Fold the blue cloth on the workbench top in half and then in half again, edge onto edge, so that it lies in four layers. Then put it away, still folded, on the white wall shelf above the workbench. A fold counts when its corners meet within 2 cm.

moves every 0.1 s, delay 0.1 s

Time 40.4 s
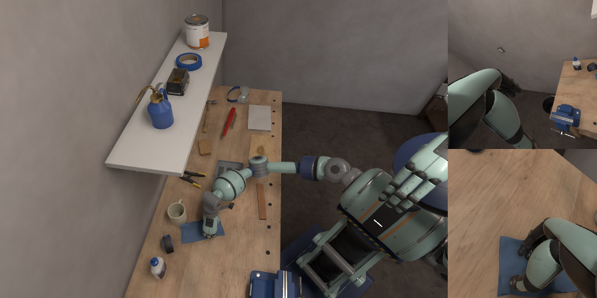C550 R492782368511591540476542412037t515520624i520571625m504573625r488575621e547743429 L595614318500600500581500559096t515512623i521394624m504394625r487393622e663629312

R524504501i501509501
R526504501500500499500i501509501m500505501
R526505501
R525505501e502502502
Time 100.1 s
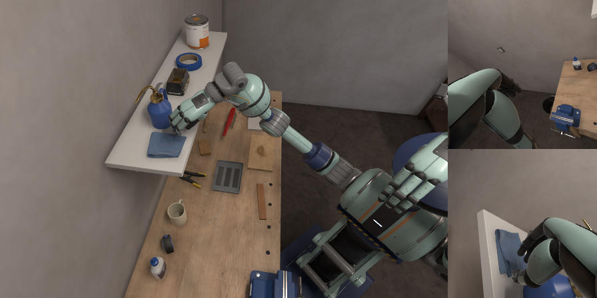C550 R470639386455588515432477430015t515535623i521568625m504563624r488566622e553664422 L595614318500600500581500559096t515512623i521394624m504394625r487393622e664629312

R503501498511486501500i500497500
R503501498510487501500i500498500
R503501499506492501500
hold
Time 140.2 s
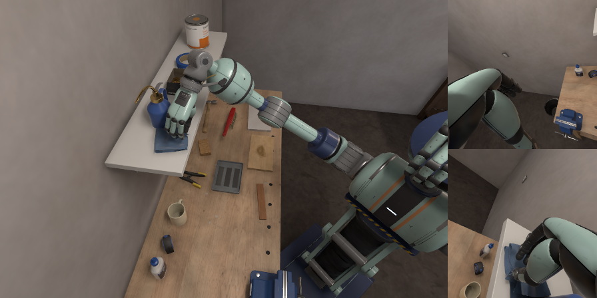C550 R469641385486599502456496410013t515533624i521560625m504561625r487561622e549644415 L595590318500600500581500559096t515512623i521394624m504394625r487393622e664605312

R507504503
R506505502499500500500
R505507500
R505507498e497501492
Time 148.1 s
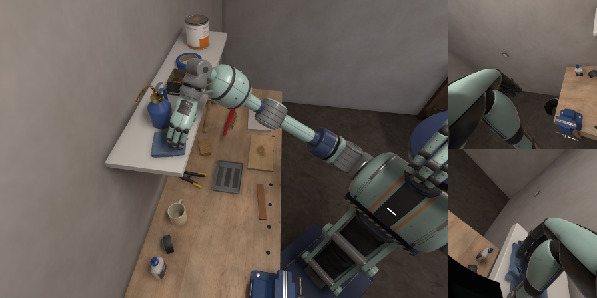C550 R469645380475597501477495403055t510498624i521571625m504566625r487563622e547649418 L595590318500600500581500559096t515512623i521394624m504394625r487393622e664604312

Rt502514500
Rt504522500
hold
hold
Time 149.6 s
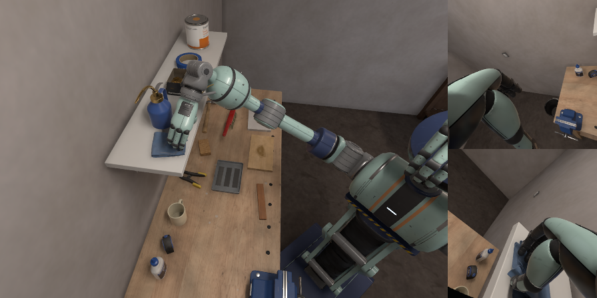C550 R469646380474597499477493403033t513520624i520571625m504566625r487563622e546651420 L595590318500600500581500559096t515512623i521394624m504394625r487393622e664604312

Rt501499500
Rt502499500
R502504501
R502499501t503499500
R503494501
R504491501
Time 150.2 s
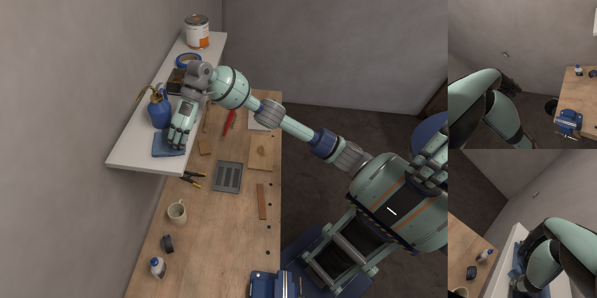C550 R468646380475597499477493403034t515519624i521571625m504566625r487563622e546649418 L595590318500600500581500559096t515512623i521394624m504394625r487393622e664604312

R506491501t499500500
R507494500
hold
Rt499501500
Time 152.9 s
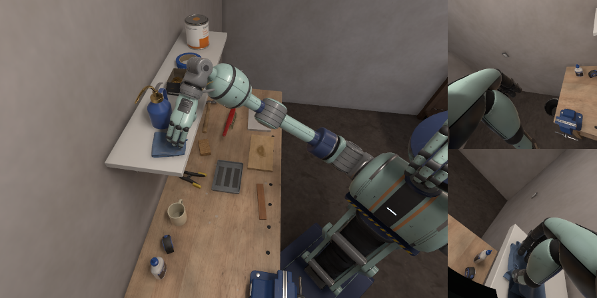C550 R468644380474597498477492403023t515530624i521571626m504566625r487563622e546650419 L595590318500600500581500559096t515512623i521394624m504394625r487393622e664604312

R505507500
R504507501
R504506501
R503506501
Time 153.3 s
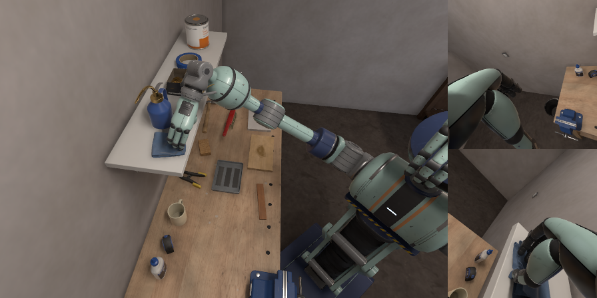C550 R469646380474597498477492403023t515530624i520571626m504566625r487563622e546652422 L595590318500600500581500559096t515512623i521394624m504394625r487393622e664604312

hold
hold
Rt503499501
Rt501491501
R502505501t498476500
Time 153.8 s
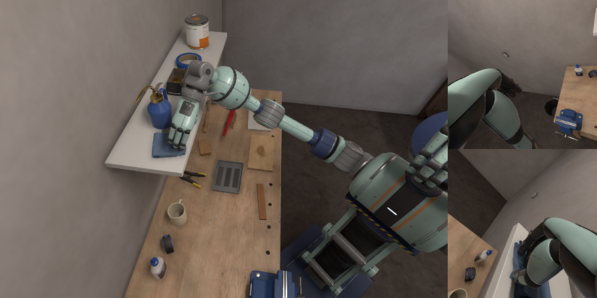C550 R469646380474596498477491403023t514530624i520571625m504566625r487563622e546652422 L595590318500600500581500559096t515512623i521394624m504394625r487393622e664604312

Rt497467499
Rt498474498
Rt501483498
Rt500487498
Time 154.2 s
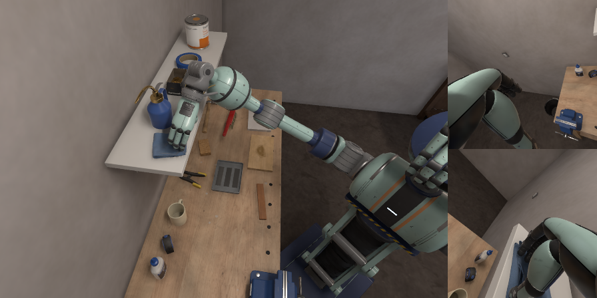C550 R469646380474597498477492403051t510502623i520571625m504566625r487563622e546653422 L595590318500600500581500559096t515512623i521394624m504394625r487393622e664604312

Rt498492499
Rt497500501
Rt500505501
Rt502506501
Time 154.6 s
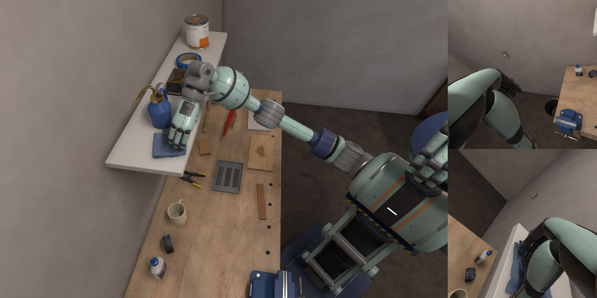C550 R469646380474597497477491403056t508497623i520571625m504566625r487563622e546653422 L595590318500600500581500559096t515512623i521394624m504394625r487393622e664604312

Rt503505501
Rt504509501
Rt505513502
Rt505515501
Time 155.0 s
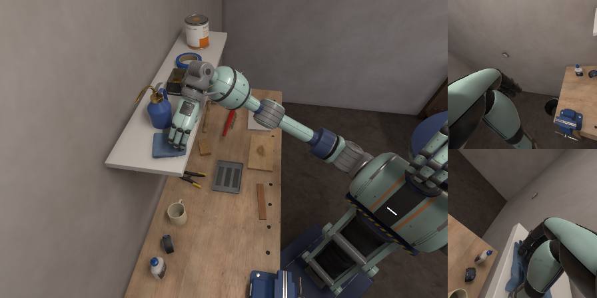C550 R469646380474597498477491403050t510504624i520572626m504566625r487563622e546653422 L595590318500600500581500559096t515512623i521394624m504394625r487393622e664604312

Rt505514501
Rt506510501
Rt505503501
Rt505496500
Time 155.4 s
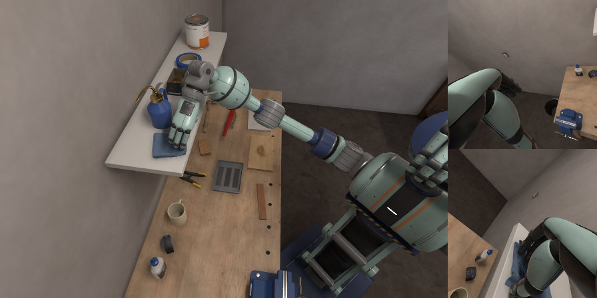C550 R469646380474597498477492403043t511510625i520572626m504566625r487563622e546652421 L595590318500600500581500559096t515512623i521394624m504394625r487393622e664604312

R501502500t504489499
R501497501t505486498
R503491501500505499500t504486498
R506486500501511498500t499496499
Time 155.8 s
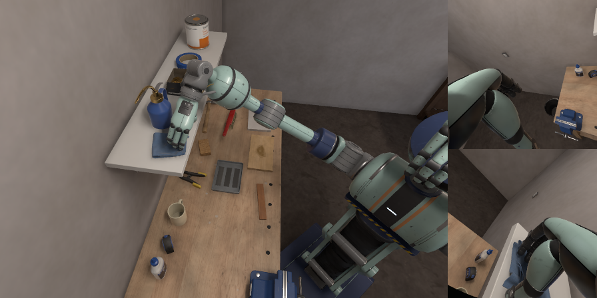C550 R468645380475597499474493404056t515497623i521571626m504566625r487563622e546650419 L594590318500600500581499559096t515512623i521394624m504394625r487393622e664604312

R507489500501510498500t496504501
R507494500500505499500t496507501
R505500500t498506501
hold
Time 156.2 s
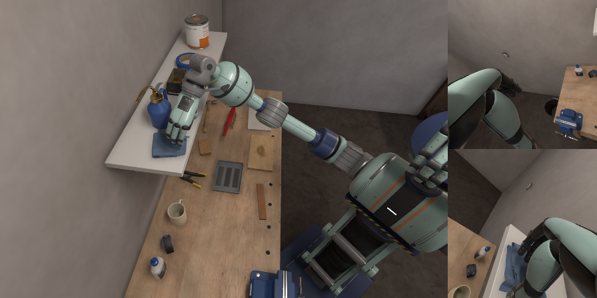C550 R470641380477597502465494406051t512502624i521571626m504566625r487563622e547647418 L595590318500600500581500559096t515512623i521394624m504394625r487393622e664604312

hold
hold
Rt502513500
Rt503522500
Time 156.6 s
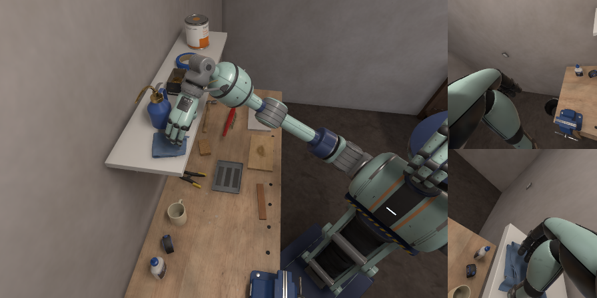C550 R469642380477597502465494406047t512506624i521571626m504566625r487563622e547647418 L594590318500600500581499559096t515512623i521394624m504394625r487393622e664604312

hold
hold
hold
hold
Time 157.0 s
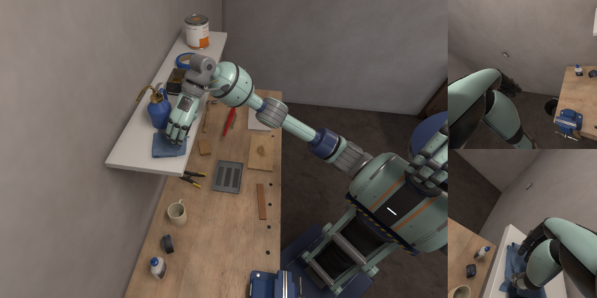C550 R469641380477597502465494406029t515525624i521571626m504566625r487563622e547647418 L595590318500600500581500559096t515512623i521394624m504394625r487393622e664604312

hold
hold
hold
R505503501495498500500
R504504501491496499500
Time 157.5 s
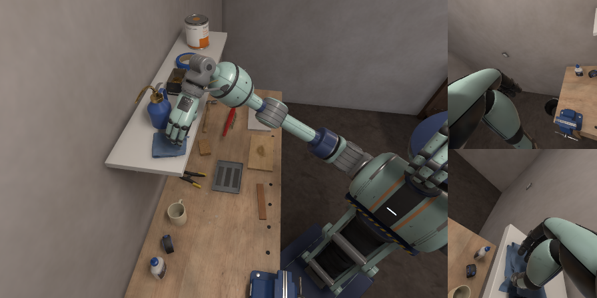C550 R469641380477597502465494406028t515525624i521571626m504566625r487563622e547648419 L595590318500600500581500559096t515512623i521394624m504394625r487393622e664604312

R503506502493497499500
R504505501
R504505501e499499490
R504504502
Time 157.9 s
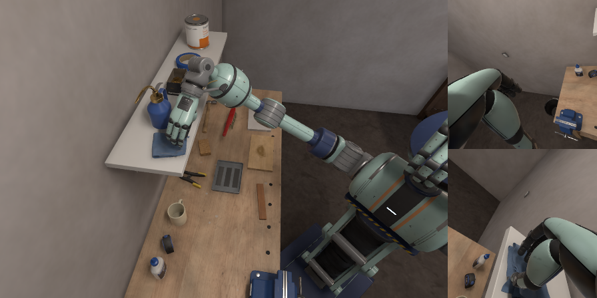C550 R469643380478597493468487406028t515525624i521571626m504566625r487563622e546651421 L594590318500600500581500559096t515512623i521394624m504394625r487393622e664604312

R504503504
R504503504
R503504504
R503504503
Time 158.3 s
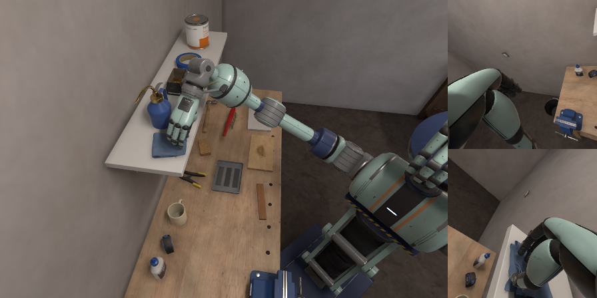C550 R469645381478597494468487406028t515525624i521571626m504566625r487563622e547652423 L595590318500600500581500559096t515512623i521394624m504394625r487393622e664605312

R504504502
R504504501
hold
hold
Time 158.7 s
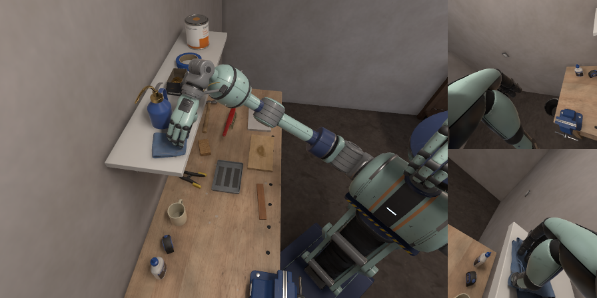C550 R469646382478597494469487406028t514525624i521571626m504566625r487563622e547653424 L595590318500600500581500559096t515512623i521394624m504394625r487393622e664605312

hold
hold
R503496501t501499500
R503491500500501500500
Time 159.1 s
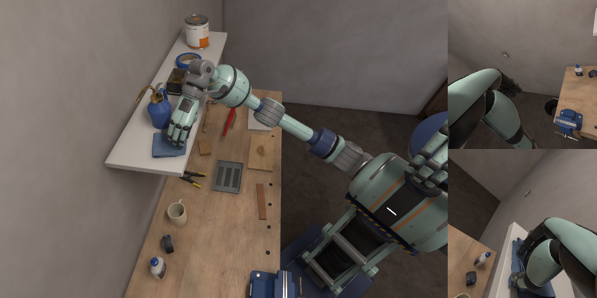C550 R469645382478597494468487406028t514525624i521571626m504566625r487563622e547652424 L595590318500600500581500559096t515512623i521394624m504394625r487393622e664605312

R500490495501506500500
R497493491503512500500
R499496493503510500500
R502498498501504500500t500501500
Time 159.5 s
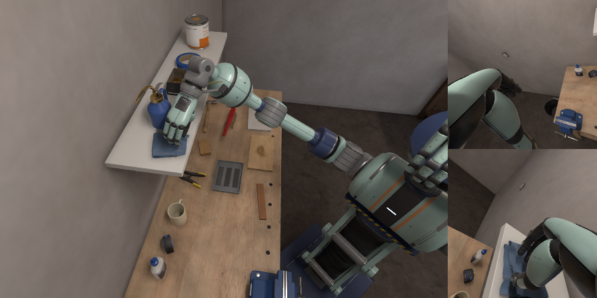C550 R467642379478598499458490410029t515524624i521571626m504566625r487563622e547648419 L595590318500600500581500559096t515512623i521394624m504394625r487393622e664605312

hold
hold
hold
hold
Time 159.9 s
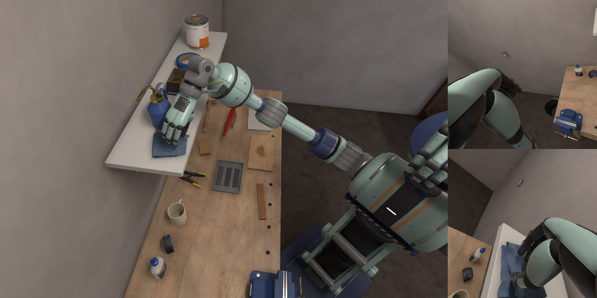C550 R467642380478598499457490410028t515525624i521571626m504566625r487563622e547648418 L595590318500600500581500559096t515512623i521394624m504394625r487393622e664605312

Rt509482500i500504500
hold
hold
hold
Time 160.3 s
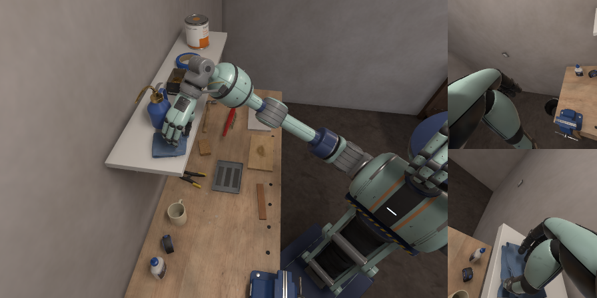C550 R467642379478598499457490410046t524509624i521575626m504566625r487563622e547648418 L595590318500600500581500559096t515512623i521394624m504394625r487393622e664605312

Rt500498500
hold
hold
hold
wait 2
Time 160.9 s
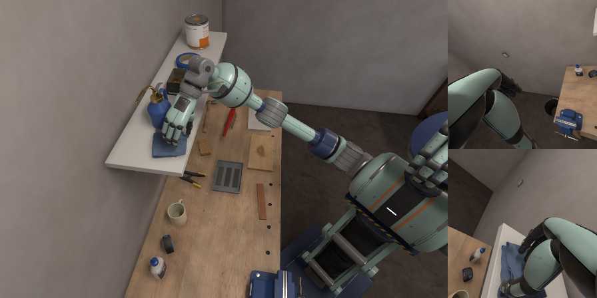C550 R467642380478598499457490410048t524507624i521575626m504566625r487563622e547648418 L595590318500600500581500559096t515512623i521394624m504394625r487393622e664605312

R501505501501504497500
R499509502502509493500
R500511502502509492500
R503512501501506494500
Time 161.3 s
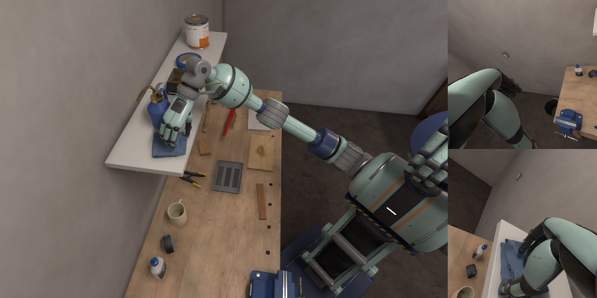C550 R465644380486599503449495414048t524507624i521575626m504566625r487563622e548645412 L595590318500600500581500559096t515512623i521394624m504394625r487393622e664605312

R505511501501503497500
R507508502
hold
hold
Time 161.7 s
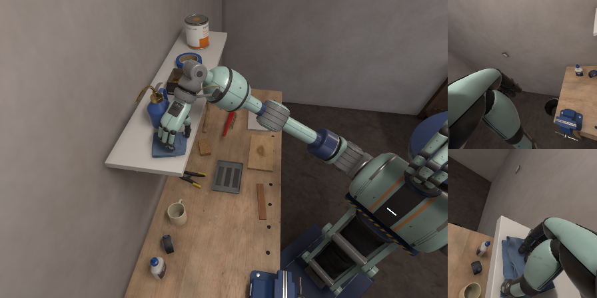C550 R465646381489599504447497415048t524507624i521575626m504566625r487563622e547645412 L595590318500600500581500559096t515512623i521394624m504394625r487393622e664605312

hold
R506505499
R505506500
hold
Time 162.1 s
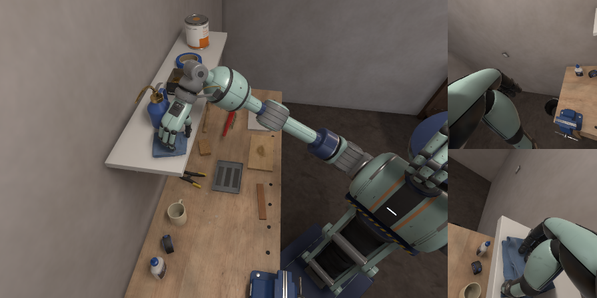C550 R465646380489599504447497415049t523506624i520575625m504566625r487563622e547646413 L595590318500600500581500559096t515512623i521394624m504394625r487393622e664605312

hold
hold
hold
Rt494501500
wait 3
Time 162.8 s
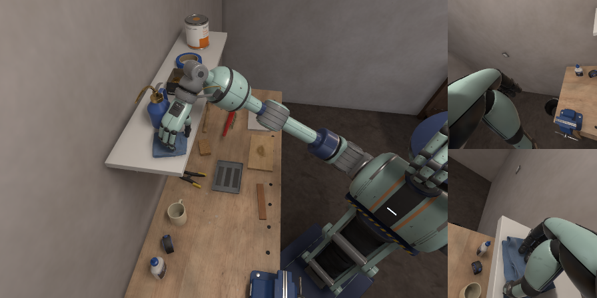C550 R465646380489599504447497415048t518507624i520575625m504566625r487563622e547646413 L595590318500600500581500559096t515512623i521394624m504394625r487393622e664605312

hold
R505505501
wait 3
R503503501496500502500
R503501502493500504500
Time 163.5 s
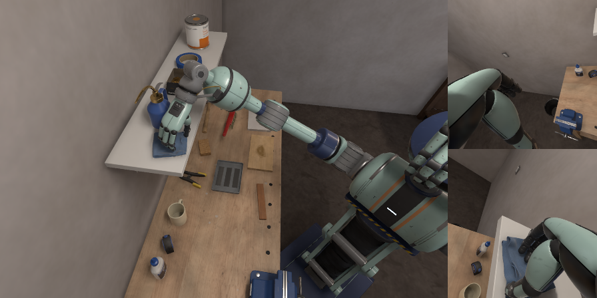C550 R465646380489599503447497415048t517507624i520575625m504566625r487563622e547647414 L595590318500600500581500559096t515512623i521394624m504394625r487393622e664605312

R504500504492500505500
R504500504492500505500
R503501503494500504500t500501500
Rt499501500
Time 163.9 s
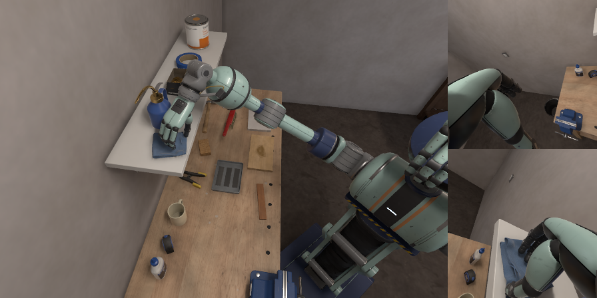C550 R465645381482598493447485416047t517508624i521575625m504566625r487563622e546653423 L595590318500600500581500559096t515512623i521394624m504394625r487393622e664605312

Rt498500501
hold
R501503500500500500500t499501501
R501505500503500497500t499500500
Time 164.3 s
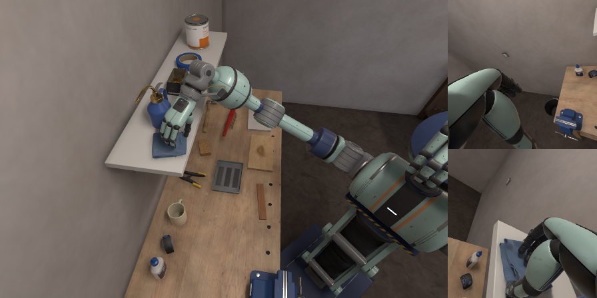C550 R465645380481598492447483417048t516508625i521575625m504566625r487563622e546653423 L595590318500600500581500559096t515512623i521394624m504394625r487393622e664605312

R501507500507500495500t500498500
R501508499508500495500t500496500
R503508499507500496500t500494499
Rt501494499
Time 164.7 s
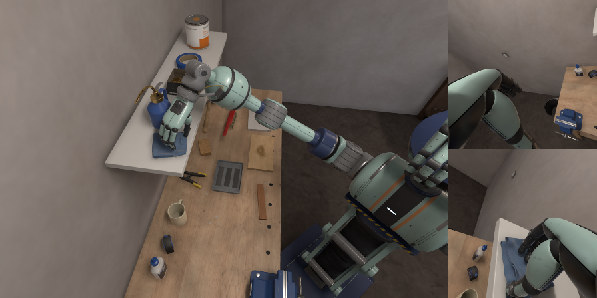C550 R465646380488599501447495416048t516507625i521575625m504566625r487563622e547647413 L595590318500600500581500559096t515512623i521394624m504394625r487393622e664605312

R505506502501500499500
Rt501502500
Rt500504500
Rt499497500
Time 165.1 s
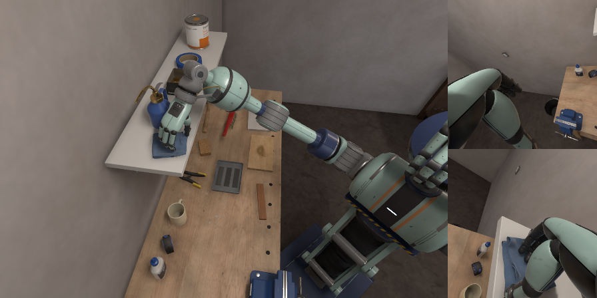C550 R465646380489599503447497415052t517504624i521576625m504566625r487563622e547646412 L595590318500600500581500559096t515512623i521394624m504394625r487393622e664605312

Rt499494500
hold
Rt499497500
hold
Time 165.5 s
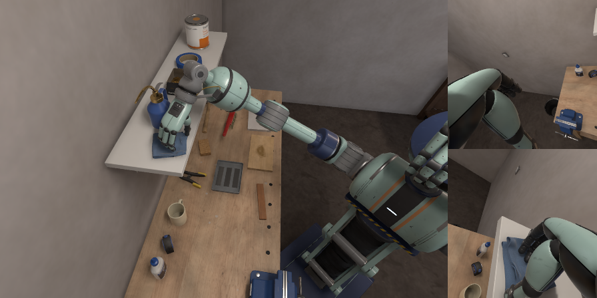C550 R465646380489599503447497415055t515500624i520575625m504566625r487563622e547646412 L595590318500600500581500559096t515512623i521394624m504394625r487393622e664605312

hold
hold
hold
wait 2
R505504502
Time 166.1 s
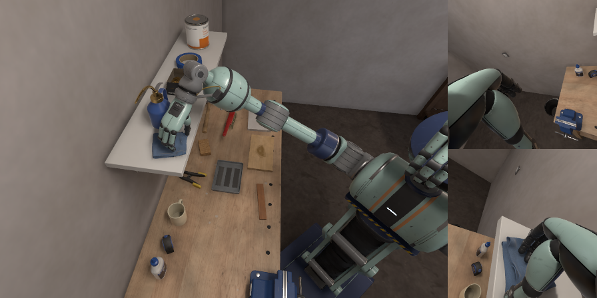C550 R465646380489599503447497415056t515499624i520575625m504566625r487563622e547646412 L595590318500600500581500559096t515512623i521394624m504394625r487393622e664605312

hold
R506503501
R507502501
R507500501500500502500
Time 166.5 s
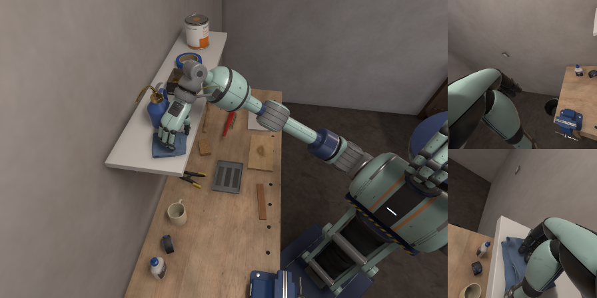C550 R465646380490599503447497416056t515499624i521575625m504566625r487563622e547645411 L595590318500600500581500559096t515512623i521394624m504394625r487393622e664605312

R506497501499500504500
R506492501498500505500
R506489501498500505500
R507492500
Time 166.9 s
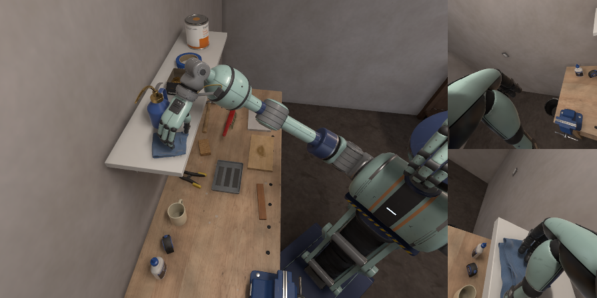C550 R465643381484599502447493416056t515499624i521575625m504566625r487563622e547646414 L595590318500600500581500559096t515512623i521394624m504394625r487393622e664605312

hold
hold
hold
hold
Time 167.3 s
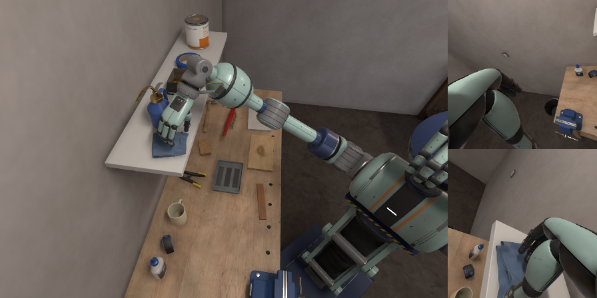C550 R465642380483599502447492416056t515499624i521575625m504566625r487563622e548645414 L595590318500600500581500559096t515512623i521394624m504394625r487393622e664605312

hold
R506502501
R506502501
R506502501
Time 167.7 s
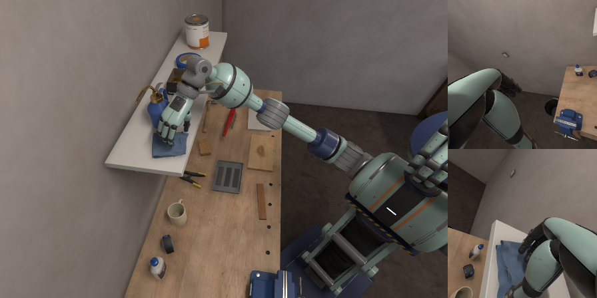C550 R465642380483599502447492416056t515499624i521575625m504566625r487563622e548645414 L595590318500600500581500559096t515512623i521394624m504394625r487393622e664605312

hold
hold
Rt504519500
Rt504527500
hold
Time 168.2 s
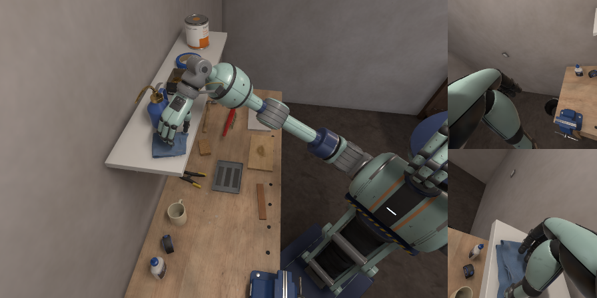C550 R465642381483599502447492416041t518514625i521575625m504566625r487563622e548646414 L595590318500600500581500559096t515512623i521394624m504394625r487393622e664605312

hold
hold
hold
hold
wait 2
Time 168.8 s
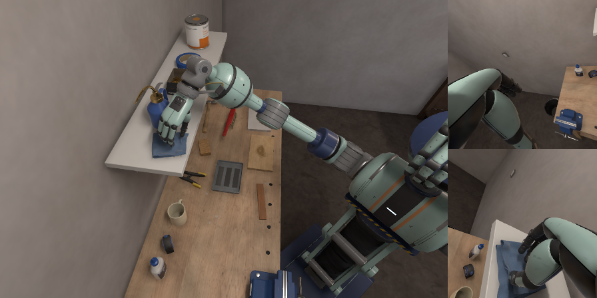C550 R465642381483599502447492416030t519526624i521575625m504566625r487563622e548646414 L595590318500600500581500559096t515512623i521394624m504394625r487393622e664605312

R502501504501506501500
R498501508501512501500
R496500511502515500500
R495500511502515500500
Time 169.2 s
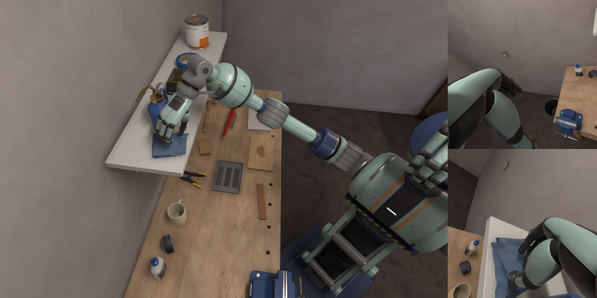C550 R462642383483598506436494424030t519526624i521575625m504566625r487563622e548645415 L595590318500600500581500559096t515512623i521394624m504394625r487393622e664605312

R496500510502514500500
R497501509502513500500
R501501506502509500500
hold
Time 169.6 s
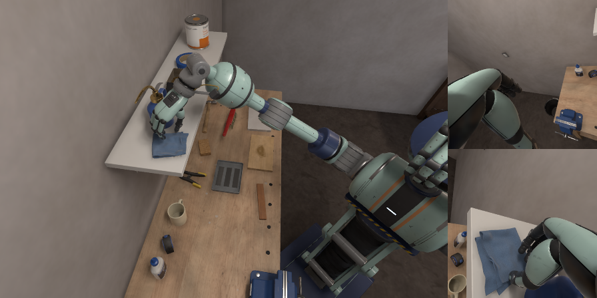C550 R458641387486598511423496436030t519526624i521575625m504566625r487563622e549641409 L595590318500600500581500559096t515512623i521394624m504394625r487393622e664605312

hold
R508504502
hold
hold
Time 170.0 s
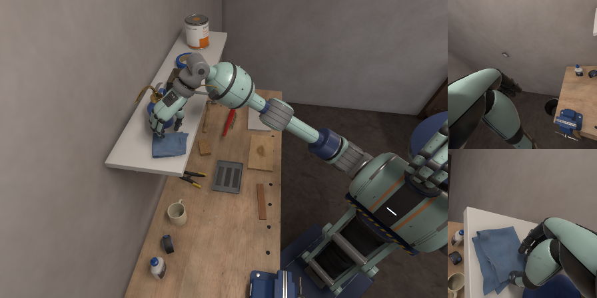C550 R458641387486598512423496436030t519526624i521575625m504566625r487563622e549642409 L595590318500600500581500559096t515512623i521394624m504394625r487393622e664605312

Rt500490500i500506500m500493500r500493500
Rt500483500m501485493r501486494
Rm501486493r501486494
Rm501486492r502486493
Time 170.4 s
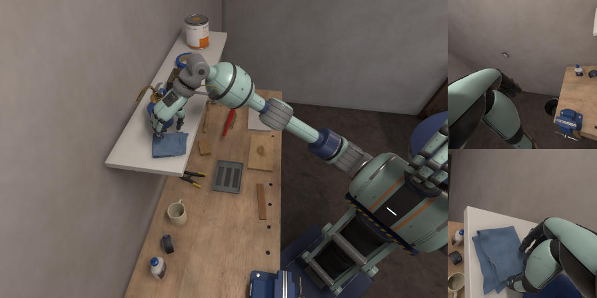C550 R458641387486598512423496436040t519512624i521581625m505552620r488550617e549642409 L595590318500600500581500559096t515512623i521394624m504394625r487393622e664605312

Rm500487491r502487491
Rm500488490r502488491
Rm500490490r501491492
Rm501494492r501494493
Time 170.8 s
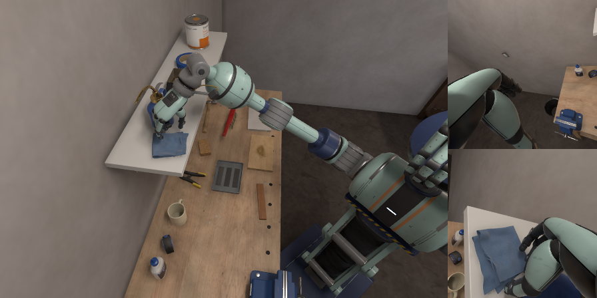C550 R458641387486598512423496436035t519509624i521581625m505537608r490535607e549642409 L595590318500600500581500559096t515512623i521394624m504394625r487393622e664605312

Rm501496493r500497494
Rm500498494r500498495
Rm500499495r500499495
Rm500500495r500499495
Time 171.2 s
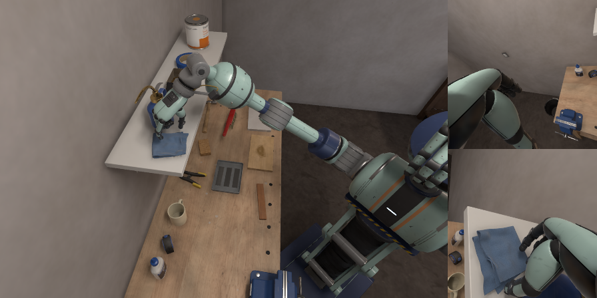C550 R458641387486598512423496436033t519509624i521581625m506533599r491532598e549642409 L595590318500600500581500559096t515512623i521394624m504394625r487393622e664605312

R507504501m500500495r500499495
R505507501500500501500m500500495r500499495
R505513501m500500495r500500495
R505515502499500501500m500500497r500500495
R505512503r500500495
